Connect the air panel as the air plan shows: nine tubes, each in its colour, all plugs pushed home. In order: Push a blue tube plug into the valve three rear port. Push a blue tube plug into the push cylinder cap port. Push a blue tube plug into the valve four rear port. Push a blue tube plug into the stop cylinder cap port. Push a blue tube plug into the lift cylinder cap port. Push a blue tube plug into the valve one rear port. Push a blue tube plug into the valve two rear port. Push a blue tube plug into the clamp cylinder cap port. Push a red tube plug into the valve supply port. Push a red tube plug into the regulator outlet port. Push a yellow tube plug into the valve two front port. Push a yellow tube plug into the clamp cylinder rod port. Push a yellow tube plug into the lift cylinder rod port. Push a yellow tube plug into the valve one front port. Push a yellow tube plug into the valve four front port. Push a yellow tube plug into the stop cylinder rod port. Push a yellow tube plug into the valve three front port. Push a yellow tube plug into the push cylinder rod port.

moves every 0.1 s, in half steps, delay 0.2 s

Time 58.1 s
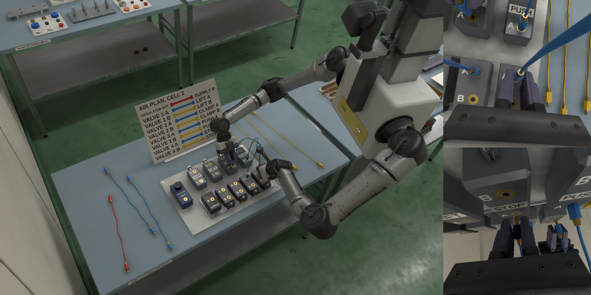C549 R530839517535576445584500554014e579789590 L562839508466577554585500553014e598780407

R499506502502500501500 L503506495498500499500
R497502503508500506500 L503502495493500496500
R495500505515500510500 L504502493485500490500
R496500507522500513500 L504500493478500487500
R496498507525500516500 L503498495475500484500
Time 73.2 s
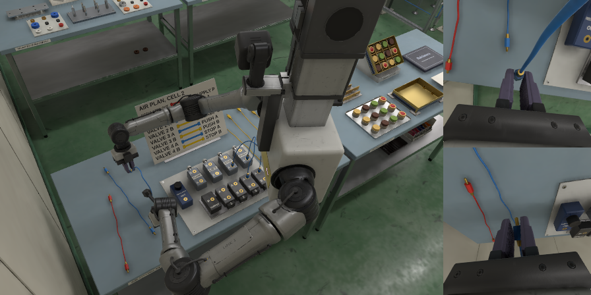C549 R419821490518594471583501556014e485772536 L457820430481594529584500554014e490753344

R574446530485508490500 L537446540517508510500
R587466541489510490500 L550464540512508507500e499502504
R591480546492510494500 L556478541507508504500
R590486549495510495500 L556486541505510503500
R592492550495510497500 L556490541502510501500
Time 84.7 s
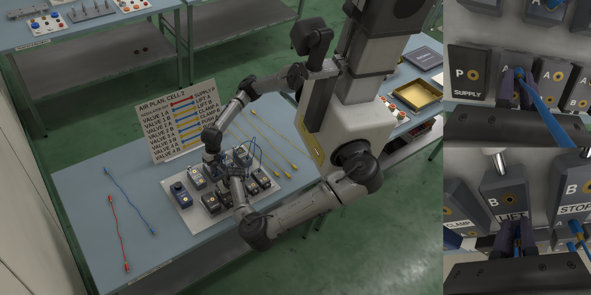C549 R511843509512596477585502553014e550784586 L521843480484595526585500553014e543772392

L501514498510500508500e509508485
L501514498507500504500
L501512498495500497500
L500512500493498496500
hold
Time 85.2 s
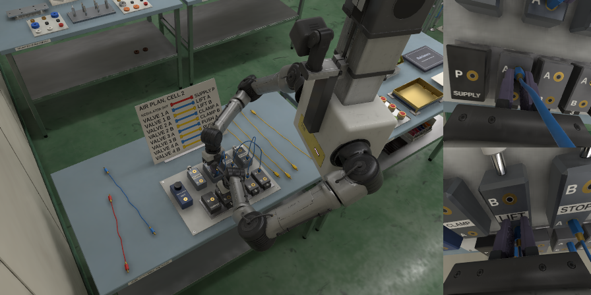C549 R511843509512596477585502553014e550784586 L521843480484595525585500553014e543771392

hold
L499504498
L499498498
L499496498498500499500
hold
hold
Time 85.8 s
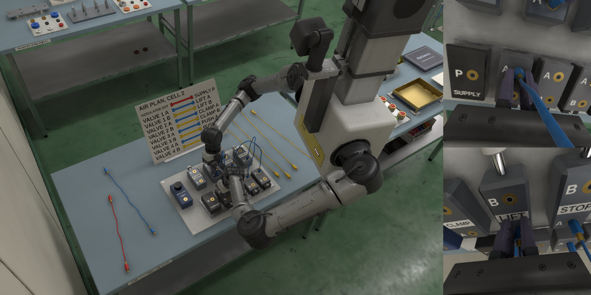C549 R511843509512596476585502553014e550784586 L521843480485596523585500553014e542771393

R501502502 L499502498
R500506500 L499506498
hold
hold
R500504500 L500504500
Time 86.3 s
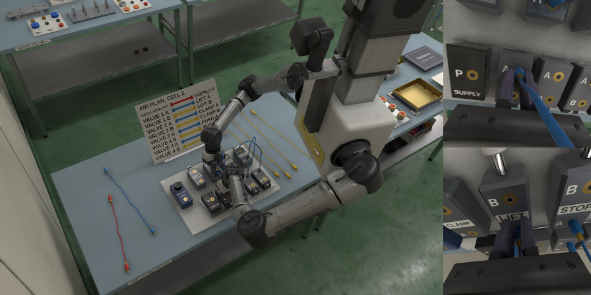C549 R511843509513596476585502553014e551784586 L521843480486596523585500553014e542771394

R500500500502500501510 L500502500498500501510
hold
R500500500500500500500
hold
hold
L500498500
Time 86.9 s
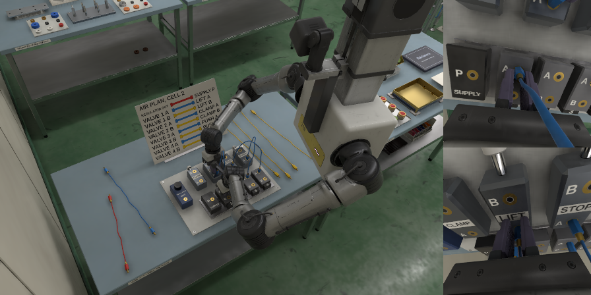C549 R511843509512596476585502553023e550784586 L521843480485596523585500553023e542771394

R499496502 L501494498
R493474512 L507474488
R486450524502500501500 L513450478499500498500
R478430535505500503500 L515430471495500497500
R475418538507500502514 L519418470493500496514e483448467
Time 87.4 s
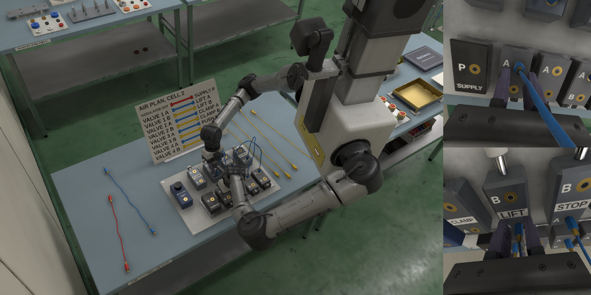C549 R510839511512596477585502553024e550783587 L522839478486596523585500553024e542770392

R475412540509500504500 L519410470490500494500e480440472
R475410540512500505500 L517410471488500493500e480440478
R475410538512500505500 L517410471487500491500e479438485
R472416528514498507500 L518412468487496489500
R462434489512488507500 L521432455487490491500
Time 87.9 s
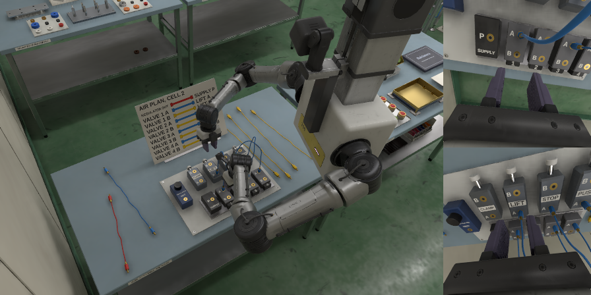C549 R503815521508599485585501553035e546770595 L527816470490598515585500553038e538756383

R454458444510480506500 L522456444490482492500
R455480415507478504500 L521478440492478494500
R457494408505476503500 L519494445495478495500
R461500407503476503500 L516500452497478495500
R463500406503478503500e438498415 L514500453497478497500
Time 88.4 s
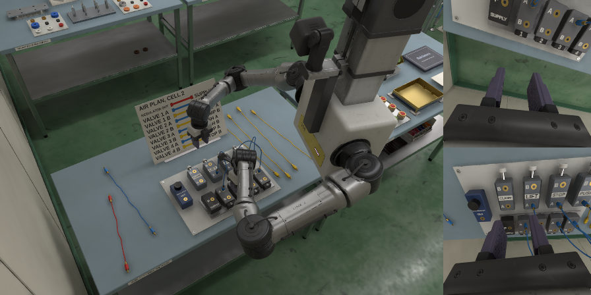C549 R492802510504600495576501565038e533769585 L533802456496600505577500564038e538746375

R464500404503478503500e441488416 L512500453497478497500
R463498406503478503500 L511500456497478497500
R468500411501478504500 L511500458497480497500
R472500417501480504500 L510502460497482497500
R476500432503484503500 L508502469497484497500
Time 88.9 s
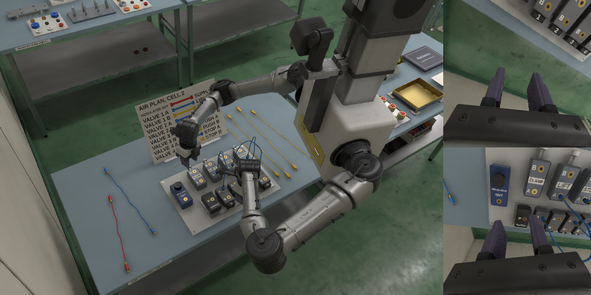C549 R482802485502600498560500580038e517770560 L537802444498600502561500579038e544746363

R479500445501488504500 L506500476498488499500
R490500470501492502500 L505500486498494501500
L503500497500498500500
hold
hold
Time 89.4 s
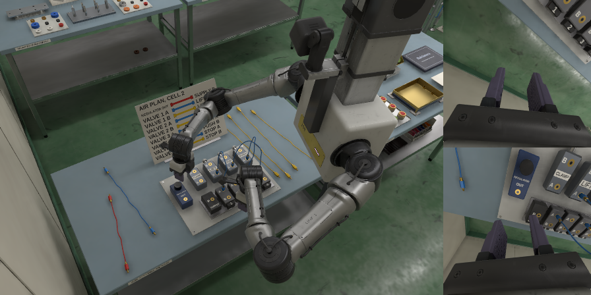C549 R477802470500600500550500587038e511769544 L538803437500600500552501585038e549746357

B501500500
B506502497
R498500501 L498500501 B514505492
B524508486
B534511481
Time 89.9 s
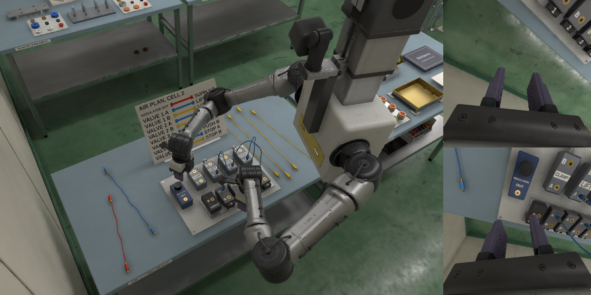C549 R476803471500600500551500586038e510769543 L537803437500600500553500585038e548746357

B542514476
B549518472
B554521468
B557524466
B559527465
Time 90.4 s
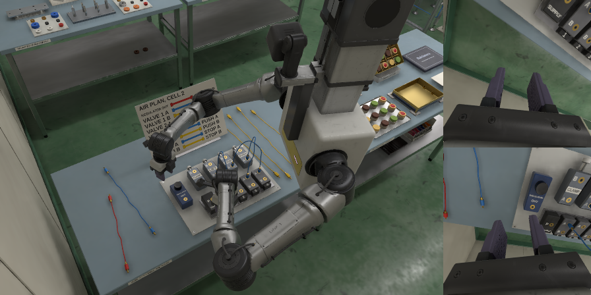C549 R456803470500600500558500581038e498769540 L514803431500600500560500580038e521746351

B560528464
B558529465
B554530466
B549529469
B544527472
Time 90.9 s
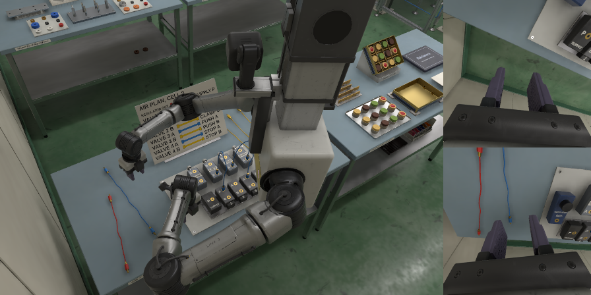C549 R427802470500600500569500573038e479769534 L480802423500600500570500571038e477746343

B537524476
B530521480
B521515486
B512509492
B505503497
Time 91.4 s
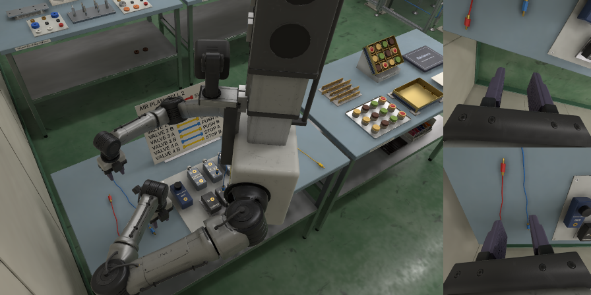C549 R409802468500600500575500566038e465769527 L456802417500600500577500564038e441746338

hold
hold
hold
hold
hold
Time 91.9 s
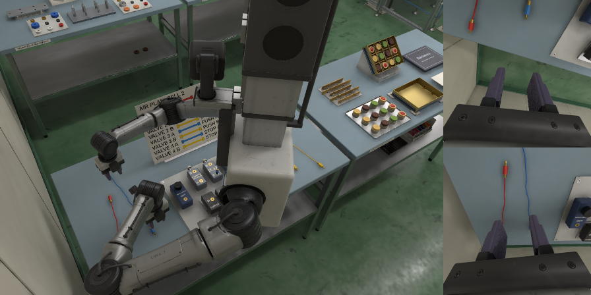C549 R408802469500600500576500565038e464769527 L456803418500600500577500564038e439746338

hold
hold
R484512527508500506500 L495512512492500494500
R468524558516500512500 L490524523484500488500
R457534580521500517500 L486534533479500483500
R452540585524502520500 L484540533476502480500
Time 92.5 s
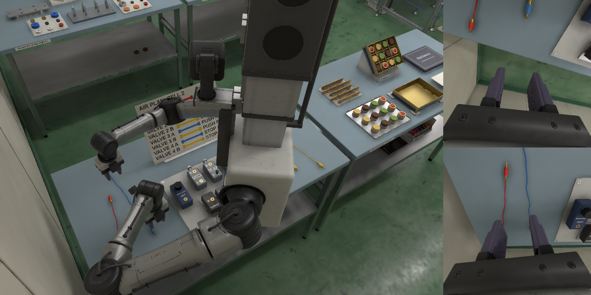C549 R407804471498600502576500565038e464768528 L455804418502600497577500564038e439746340

R452546585525502522500 L484546533474502480500
R451550588525500522500 L485550535474500480500
R452556585527500522500 L485554535474500480500
R455560580527500522500 L485560531476500480500
R459568573525500522500 L488568526476500480500
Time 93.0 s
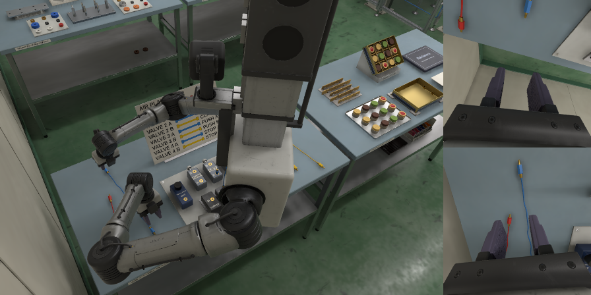C549 R394815494480595524576500565038e467767533 L451815427520595475578500563038e436752360

R467572563524500520500 L490572523476502481500
R476574548522500519500 L493572519480502487500
R481570530517500516500 L495568512485500490500
R490560515511500511500 L497558503490500492500
R495546505506500507500 L498544501493500496500
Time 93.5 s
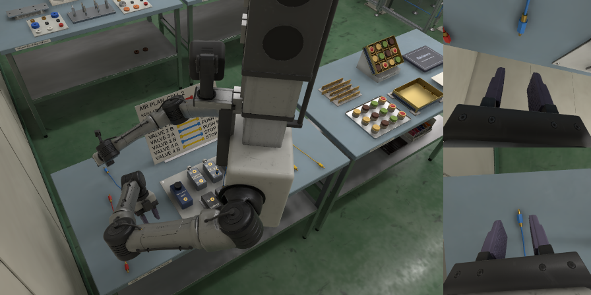C549 R383834512464582544577499564038e468772530 L447834435536581455578500562038e441764381

R498524501503500503500 L498524501
R500508500
L498500501500500500500
L500500500
R502500499
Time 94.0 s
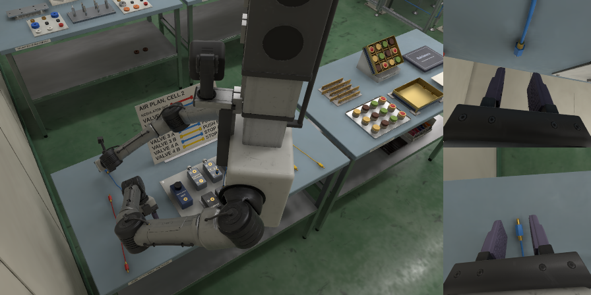C549 R382843515459577549577500564038e468776525 L447843435540577450578500563038e445769388

hold
hold
hold
L501502498e496494501
hold
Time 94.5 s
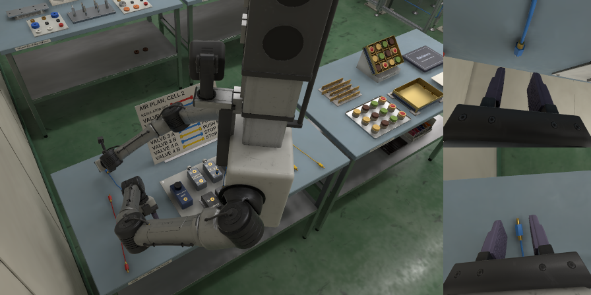C549 R382844515459577549577500564038e468776525 L447843435540577450578500563038e446769388

hold
hold
R498516499501500502492 L498514501500500500492
R498530499 L494528502
R499536498502502499500 L496536499
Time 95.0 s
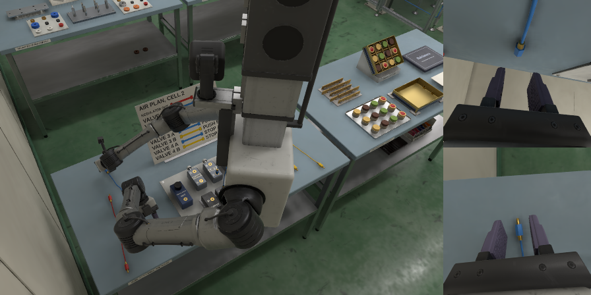C549 R382845515459577549577500564038e468776524 L447845435540577450578500563038e446769389

R498534499 L498534501
R498528499 L498528501
R500520500 L500520500
hold
R500504500 L500502500
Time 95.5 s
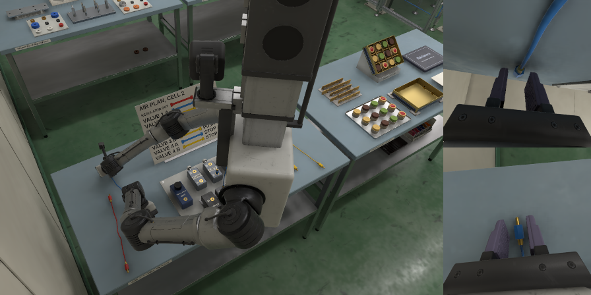C549 R381853514459576550577500563030e467779518 L446853435541576450578500563030e449773393

R499500498500500500470 L498500501500500500470
hold
R500500500
hold
hold
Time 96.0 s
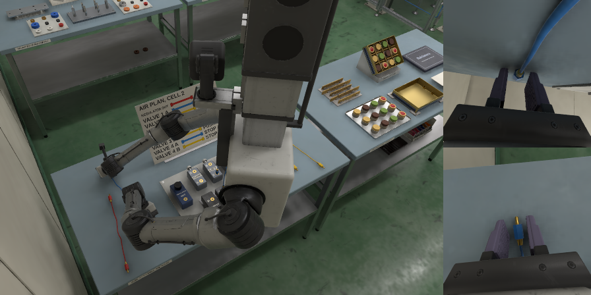C549 R382854514459576550577500563030e467779517 L446853435541576450578500563030e450774393

hold
hold
hold
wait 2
R503486497487500491500 L497486503513500511500
R506472492476500481500 L494472508524500520500
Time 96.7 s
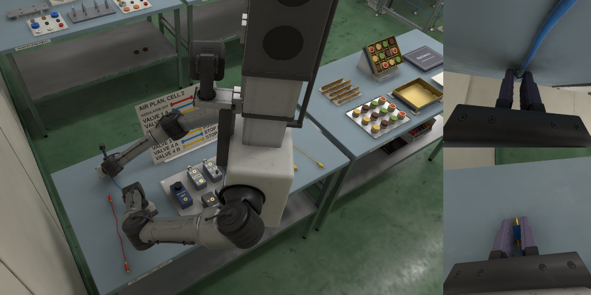C549 R381854514459576550577500563014e467779517 L446853435541576450578500563014e450774393

R506466490471500477500 L488466509528500521500
R509466487471500477500 L489468513528498521500
R511468489471500477500 L491470513528498521500
R513470486471500477500 L489470513529500523500e480472456
R512470484471500477500 L487470514529500523500
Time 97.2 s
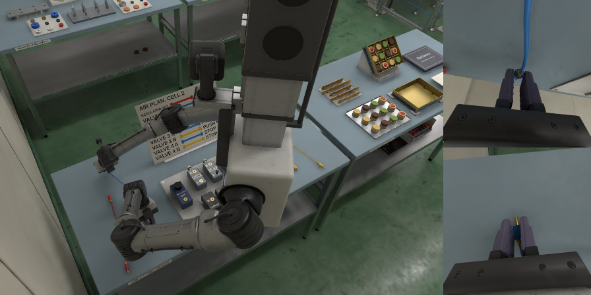C549 R383847512472590534577500563014e467775524 L444847437527590467578500563014e443768381

R512470484471500477500 L488468516528500521500
R512470484471500477500 L488470516528500521500
R512468484473500476500 L486468516527500522500
R512464484473500476500 L486464516527500522500
R512458482472500479500 L486460518529500523500
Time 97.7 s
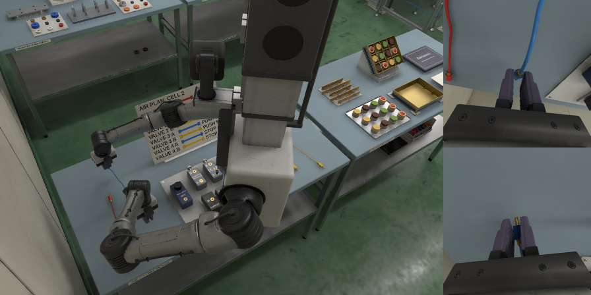C549 R387839508494600507577500563014e465771527 L441838441506600493578500563014e439762369

R514452484472500479500 L488454516529500523500
R516448483471500477500 L488446516528500521500
R514436482473500476500 L486434518528500521500e495478466
R514424484473502476500 L488424518528502521500e494474469
R527420486474508480500 L505420517526510520500e495476472
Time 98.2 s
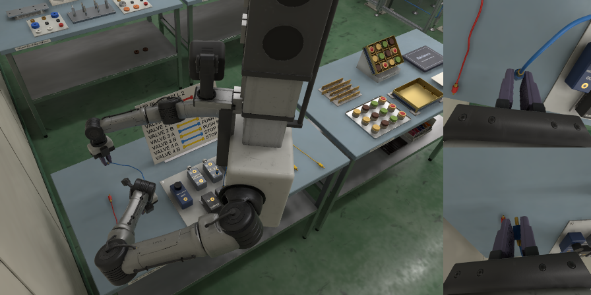C549 R391826503515597481577501563014e463767527 L437826446484597519578500563014e439759359

R544424488477518483500e530500550 L526424518523518517500
R560446492482526488500e552512565 L546442519517526510500
R565466497488532493500e567524567 L560464515510532506500
R568480498492536494500 L569480511505534505500
R568488500495536495500 L571488510505534503500
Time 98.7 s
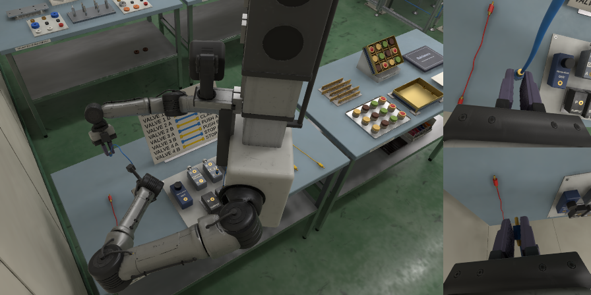C549 R400807500526587457585501553014e468766536 L441806451473586543585500553014e437752352

R565494501498534499500 L567492509502534499500
R556498502498530499500 L558496507500530500500
R533500499498518499500 L534500503500518500500
R510500499 L513500501
R498500501500502500500
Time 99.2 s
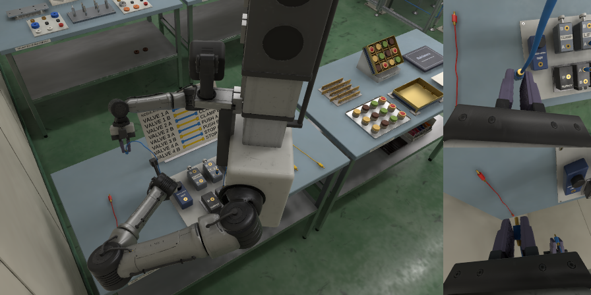C549 R417803500513584448597500524014e488771551 L459802453487584553597500524014e437751354

L498500501500500500500
hold
hold
hold
hold
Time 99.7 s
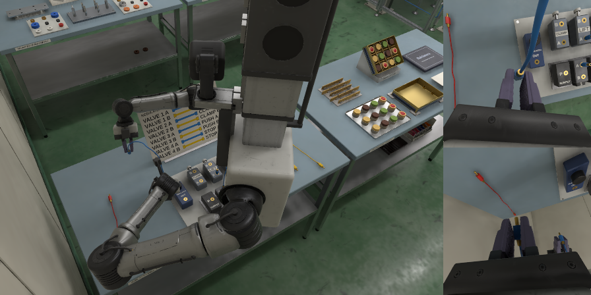C549 R419803500511584447598500521014e490772553 L461802454488584553598500521014e437751354

R501500498 B498499501
B492495505
L502500499 B485489510
B478483514
B470478519
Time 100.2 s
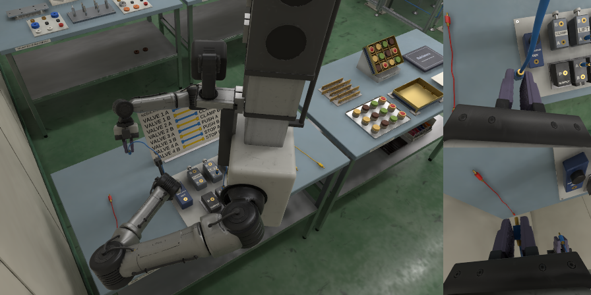C549 R420803499512584447598500522014e491772553 L463802454488584553598500522014e439751354

B463474523
B457470527
B452468530
B447467532
B444467533
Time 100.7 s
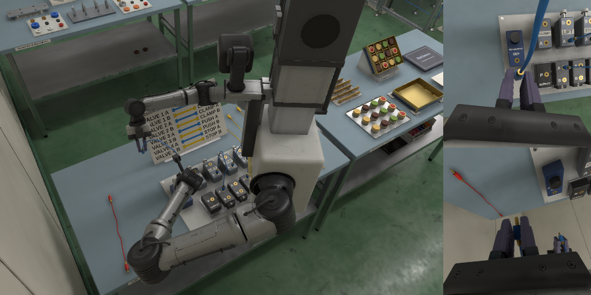C549 R435803502516584448595500530014e499772560 L481802460483584552595500530014e463751358

B441467534
B441469534
B442471534
B444473533
B446477530
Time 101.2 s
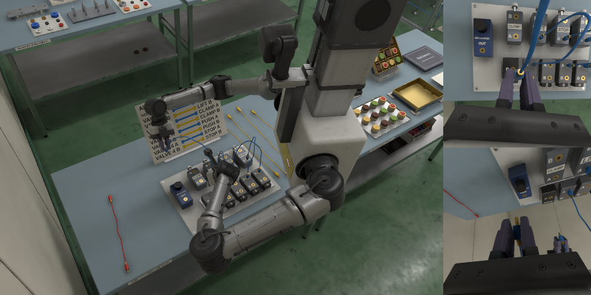C549 R460803504523584451591500542014e515772570 L511802469477584549591500542014e505751365

B451481527
B458484524
B465487520
B472491515
B481494510
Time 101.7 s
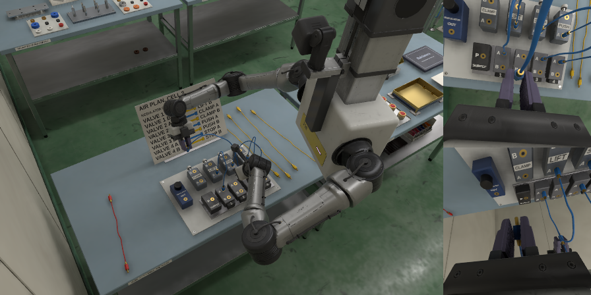C549 R481803505528584454586500552014e529772578 L536802475472584546585500552014e542751373

B490497505
hold
hold
hold
hold
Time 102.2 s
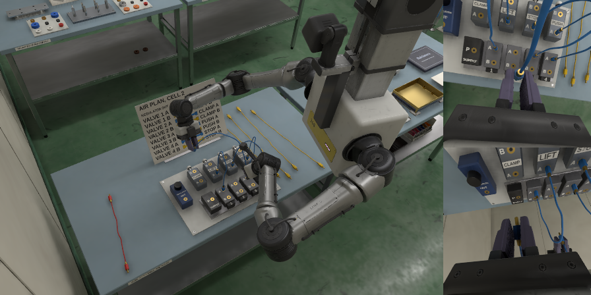C549 R486803506529584454584500554014e534772580 L542802477471584546584500554014e554751375

hold
hold
hold
R505522495498500499508 L496524509502500501508
R511548489495500497500 L491548519505500503500
